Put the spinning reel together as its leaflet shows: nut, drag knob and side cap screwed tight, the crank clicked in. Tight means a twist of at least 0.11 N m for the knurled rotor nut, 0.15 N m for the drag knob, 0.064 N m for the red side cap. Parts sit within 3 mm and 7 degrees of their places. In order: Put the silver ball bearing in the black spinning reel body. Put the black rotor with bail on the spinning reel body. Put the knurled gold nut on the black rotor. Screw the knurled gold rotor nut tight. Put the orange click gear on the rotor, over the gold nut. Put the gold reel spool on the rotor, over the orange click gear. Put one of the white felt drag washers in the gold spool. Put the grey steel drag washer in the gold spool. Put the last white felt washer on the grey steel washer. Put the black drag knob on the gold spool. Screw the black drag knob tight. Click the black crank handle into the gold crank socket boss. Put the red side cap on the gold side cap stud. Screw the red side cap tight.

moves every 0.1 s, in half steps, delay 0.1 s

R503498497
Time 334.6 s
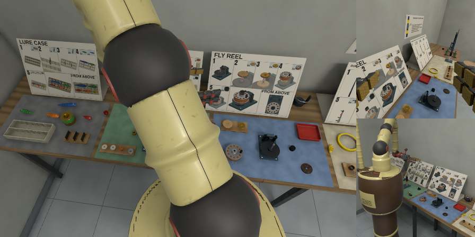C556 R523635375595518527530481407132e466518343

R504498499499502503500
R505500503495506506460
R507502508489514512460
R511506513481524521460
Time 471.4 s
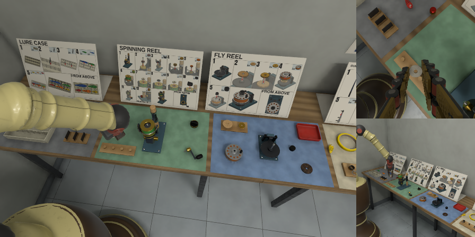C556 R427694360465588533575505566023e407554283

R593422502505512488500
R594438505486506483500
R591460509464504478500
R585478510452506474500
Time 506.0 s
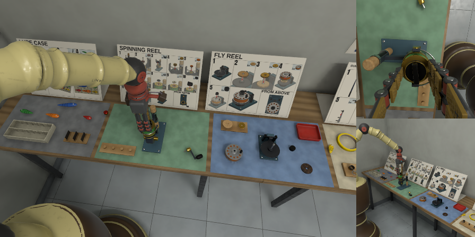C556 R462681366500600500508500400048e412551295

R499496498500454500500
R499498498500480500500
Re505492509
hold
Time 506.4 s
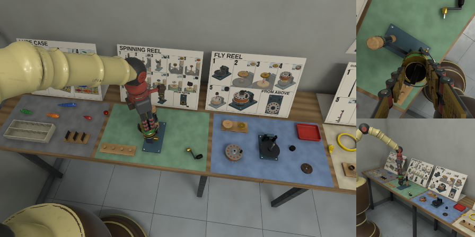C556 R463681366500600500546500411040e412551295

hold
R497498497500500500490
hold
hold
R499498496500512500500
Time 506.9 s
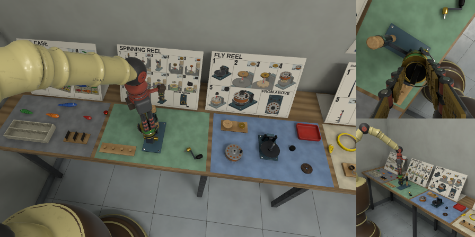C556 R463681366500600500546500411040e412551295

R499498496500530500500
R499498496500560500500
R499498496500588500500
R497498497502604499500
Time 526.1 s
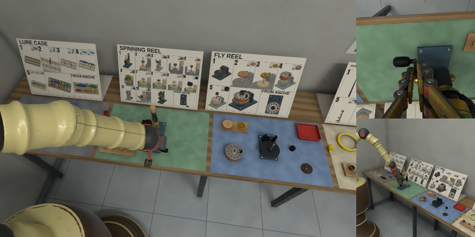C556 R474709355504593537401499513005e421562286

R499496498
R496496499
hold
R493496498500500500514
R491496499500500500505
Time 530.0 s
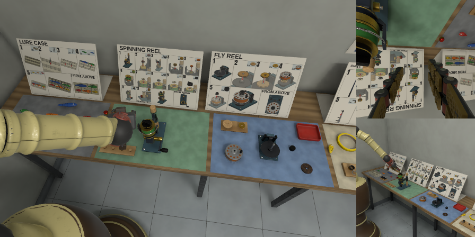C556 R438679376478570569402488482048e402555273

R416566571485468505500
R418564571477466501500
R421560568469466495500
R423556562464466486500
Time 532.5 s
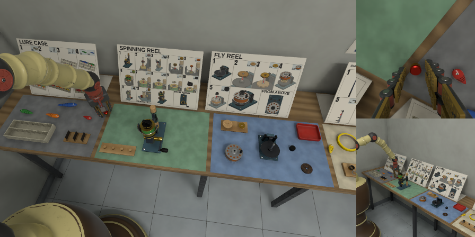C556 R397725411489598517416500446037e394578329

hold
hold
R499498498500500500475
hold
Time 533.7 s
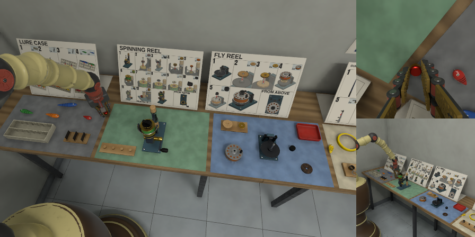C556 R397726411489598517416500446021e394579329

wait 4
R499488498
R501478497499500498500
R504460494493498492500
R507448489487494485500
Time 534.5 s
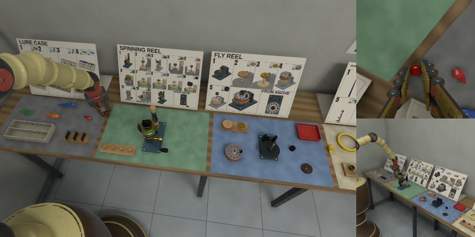C556 R397724411489598517416500446020e394578328

R513432483483492472500
R521424474478488459500
R529418466480484444500
R536422455482482432500
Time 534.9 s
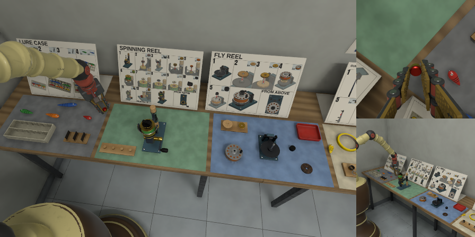C556 R400712407506600506420508440020e389571325

R545434444489476428500
R555450436492468429500
R568470425485464433500
R577486419474464439500
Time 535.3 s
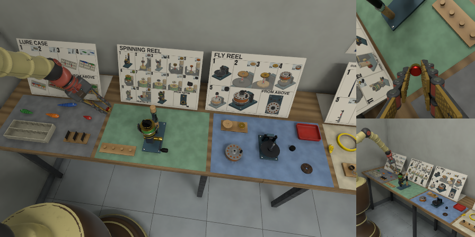C556 R409699396550586503443536426020e379566318

R579504420461470443500
R577520425449476445500
R569538434444486444500
R559546443447492446500
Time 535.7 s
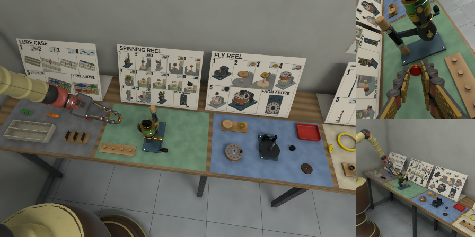C556 R425700380580560499477529407020e376571321

R552548454455496451500
R547544464466496460500
R544538473481498473500
R536528482491498484500
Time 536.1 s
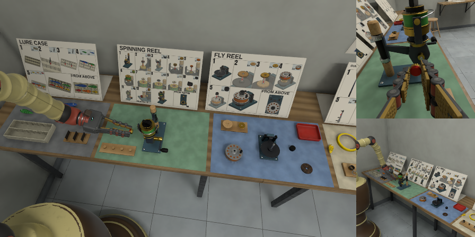C556 R436710371595528488486504401020e375593337

R526516490
R515506493
R507500496500500500500
hold
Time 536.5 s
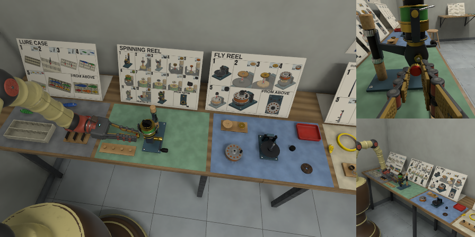C556 R442714368597521488487501401020e378600340

hold
hold
R501496497
R505494496500498500500
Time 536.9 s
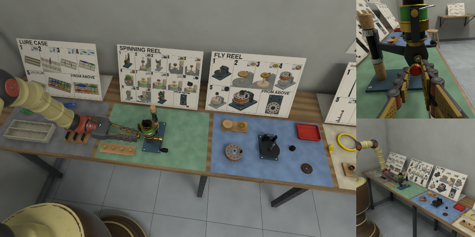C556 R443714368597521487487500401020e378601340

R508494493
R510494493
R508494493
R508492493
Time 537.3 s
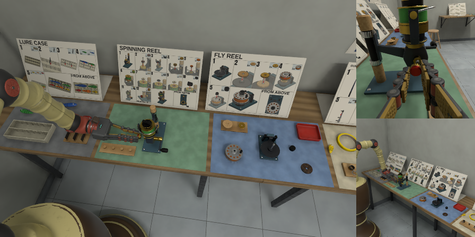C556 R444714368597521488488500401020e379600340

R508492493
R508492493
R509494495
R510496497
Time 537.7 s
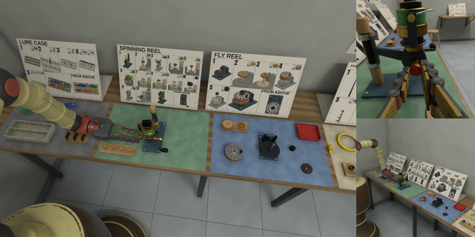C556 R446713366597521488488500401020e380599339

R510496497
R510496497
R510496497
R510498499
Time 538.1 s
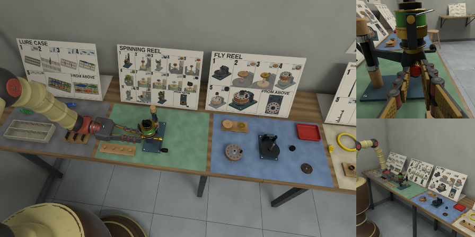C556 R448712366597521488488500401021e381598339

R512498498
R501498497
hold
hold
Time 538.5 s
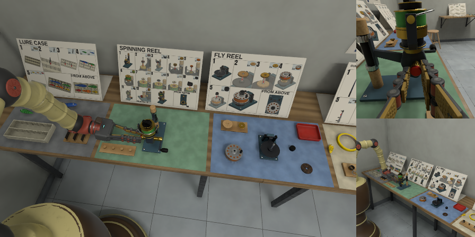C556 R448712366597521488488500401020e382598339

hold
hold
R501498497512502498500
R501498497528506497500
R501498497557514494500
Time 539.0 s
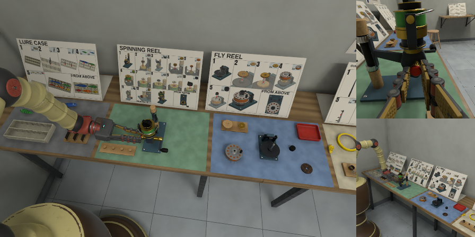C556 R448712366597520489488503401020e381598339

R501498497585520491500
R501498497599522489500
R501498497601522488500
R501498497602524490500
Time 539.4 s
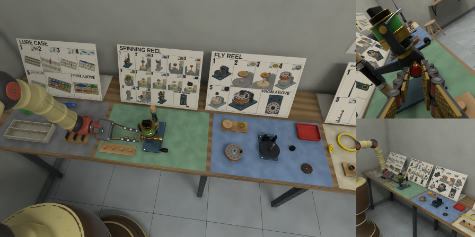C556 R448712366597520489479555419021e381599337

R501498497604524490500
R501498497604522490500
R503498497604522490514
R503498497602522490511
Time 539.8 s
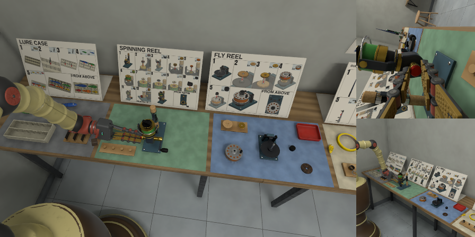C556 R448712366597520488478596482020e381601333

R503498497598520490500
R504500499573516491500
R504498499541510495500
R502496499508502499500
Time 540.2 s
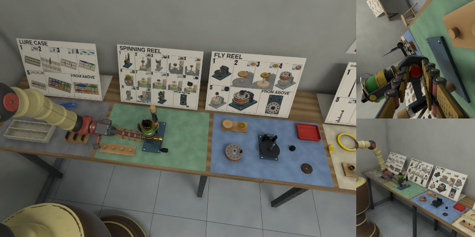C556 R448712366597521488487587547029e382602330

R499496496480494502500
R499498496441486506500
R499498498409480510500
R500496500395478513500
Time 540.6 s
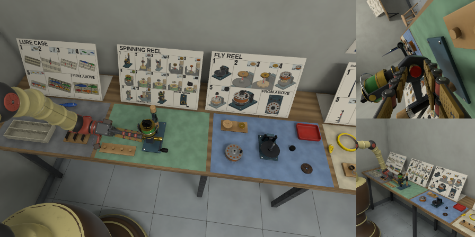C556 R448712366597521488484592535032e382601331

R500496500393478513500
R499496498392476512500
R499498498390476512500
R499498498392478512500
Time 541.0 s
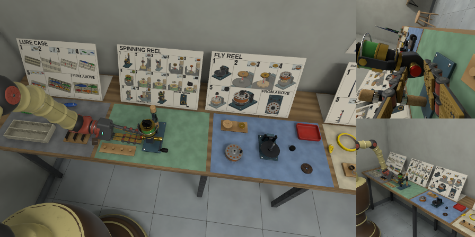C556 R448712366597521489476587458032e382600335

R499498498392478512500
R501496497393476513500
R501496497393476513500
R499496498392478512500
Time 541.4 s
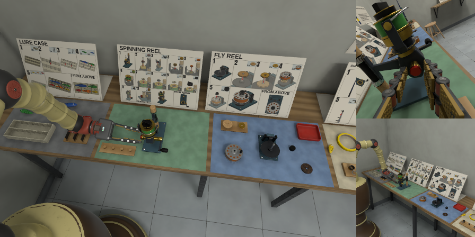C556 R448712366597521489483529406032e382598338

R499498498390478512500
R500498500390478512500
R499498498393476513500
R499498498393476513500
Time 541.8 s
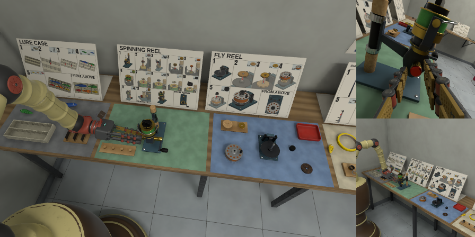C556 R448712366597521488500452413032e382598341

R499496498393476513500
R501496497392478512500
R501496497392478512482
R499496498392476512500
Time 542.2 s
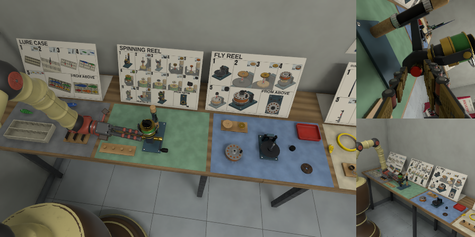C556 R448712366597521488517405473032e382597344

R499498498397478512500
R499498498423484510500
R499496498456490506500
R499496498482496502500
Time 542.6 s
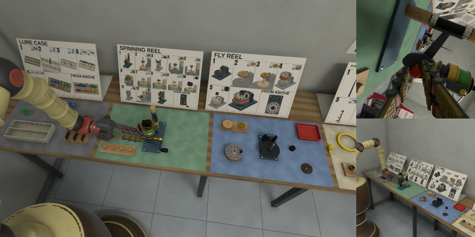C556 R448712366597521488524413543022e382596346

hold
R499496498500500500492
hold
hold
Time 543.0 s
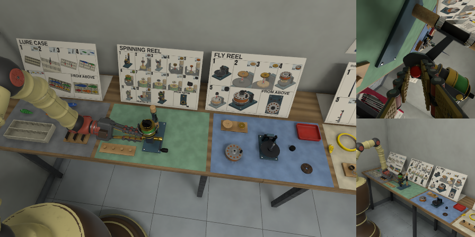C556 R448712366597521488524417551021e382596346

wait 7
R497496499
hold
hold
R497496499512502498500
R497496499528506497500
R497496499559514494500
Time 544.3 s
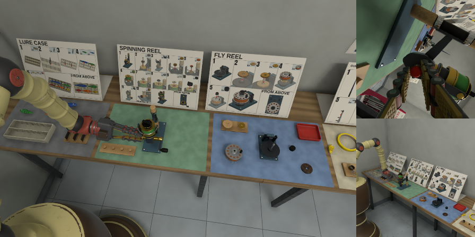C556 R448712366597521489523414546021e382596346

R497496499589520490500
R497496499605522487500
R497496499608522488500
R497496499608524488500
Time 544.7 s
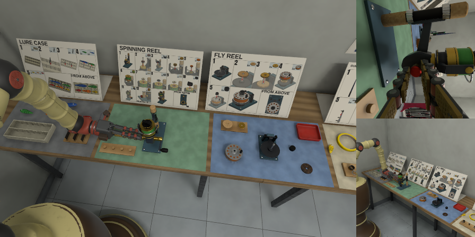C556 R448712366597521489519403483021e382597344

R497496499608524488500
R497496499607524487500
R497498499607524487500
R499498498607524487500
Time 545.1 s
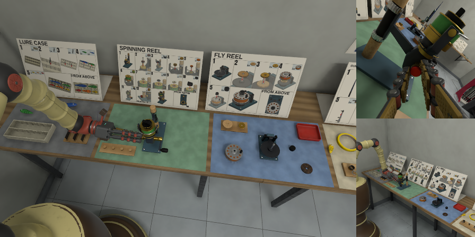C556 R448712366597521489503442418021e382597342

R499498498608524488500
R499498498608524488500
R499498498608524488500
R499498498607524487500
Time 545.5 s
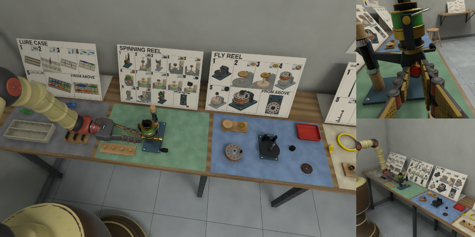C556 R448712366597521489485517403021e382598339

R499498498605524487500
R502498499606522489500
R502498499608522488500
R502498499608524488500
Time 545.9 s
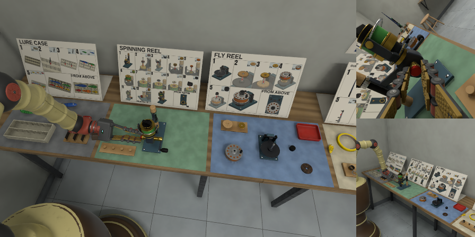C556 R448712366597520489477581445021e381599336

R502498499606524489514
R504498499606522489511
R504500499601520488500
R504500499575514493500
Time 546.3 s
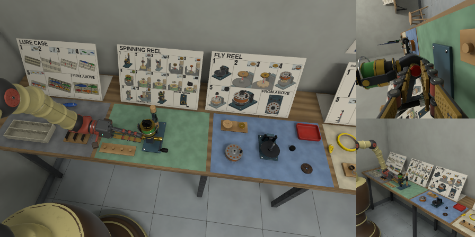C556 R448712366597520488482596521019e381601333

R504500499543508497500
R501496497508502499500
R499496496480496502500e498504501
R499496498441486506500
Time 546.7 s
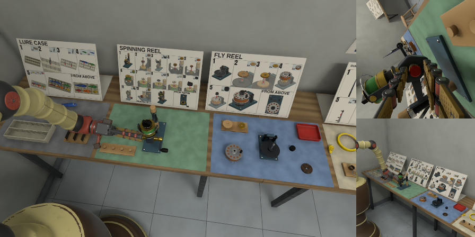C556 R448712366597521488486589544031e382601331

R499496498411480510500
R500496500395478513500
R499498498393478513500
R501498497393476513500
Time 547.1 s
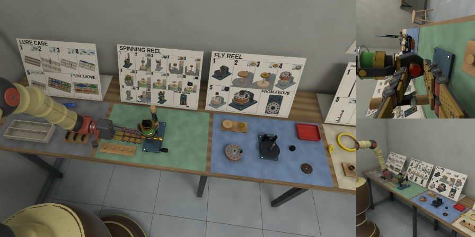C556 R448712366597521488477595480031e381600333

R499498498390476512500
R499496498390476512500
R499498498392478512500
R501498497392478512500
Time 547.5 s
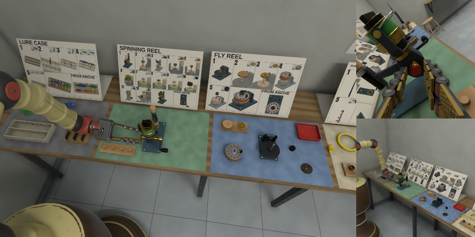C556 R448712366597521489479549415031e381599337

R501498497393478513500
R499496498393476513500
R499496498393476513500
R499498498392476512500
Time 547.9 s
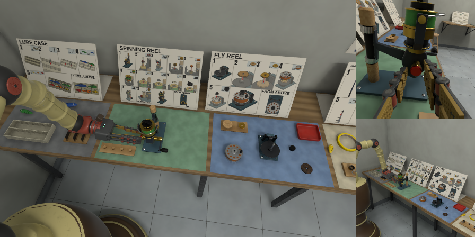C556 R448712366597521489495473404031e382598340

R499496498392478512500
R499498498390478512500
R499496498391476514500
R501498497393476513500
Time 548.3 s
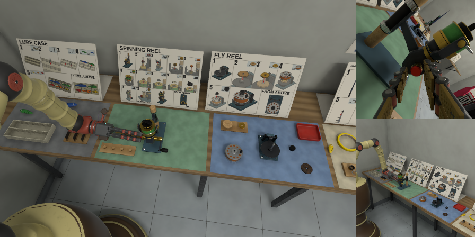C556 R448712366597521488513413452031e381597343

R499496498393476513483
R499496498392478512500
R499496498397478512500
R499498498425484509500
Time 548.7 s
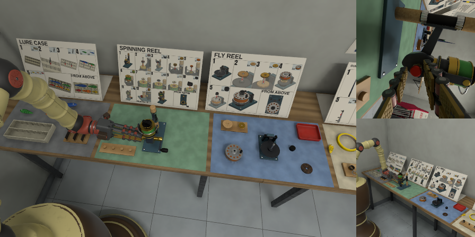C556 R448712366597521488523407529031e381596345

R501498497456490506500
R501496497482496502500
R499498498494498500500
hold
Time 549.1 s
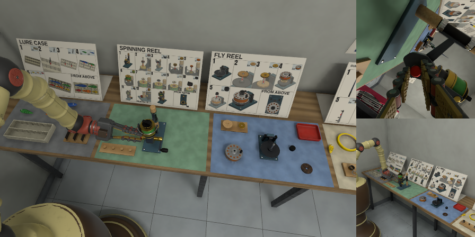C556 R448712366597521488524421556021e382596346

R499498498500500500492
hold
R501498497502500499504
hold
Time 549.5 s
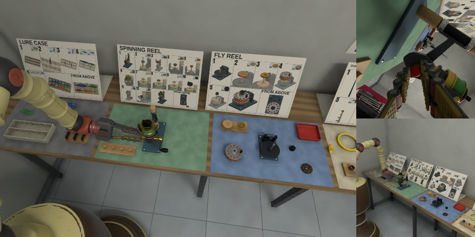C556 R448712366597521488524421557020e381596346

hold
R501498497513502500500
R501498497528506497500
R501498497561514493500
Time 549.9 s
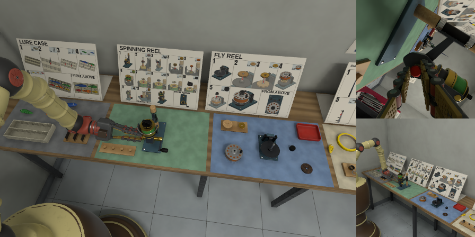C556 R448712366597521489524418551020e381596346

R501498497589520490500
R501498497606522489500
R501498497610522488504
R501500497610524488500
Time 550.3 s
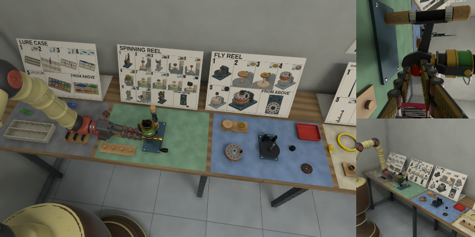C556 R448712366597521489520403489019e381596344

R504500499610524488500
R504500499610524488500
R504500499608524488500
R504500499608524488500
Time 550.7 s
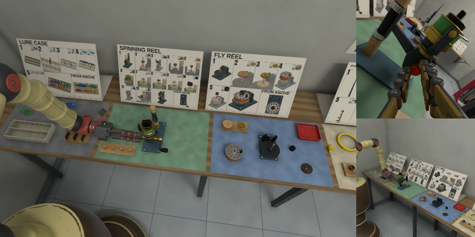C556 R447712366597521489504439421019e381597342

R504500499610524488500
R506500498610524488500
R506500498610524488500
R508500498610524488500
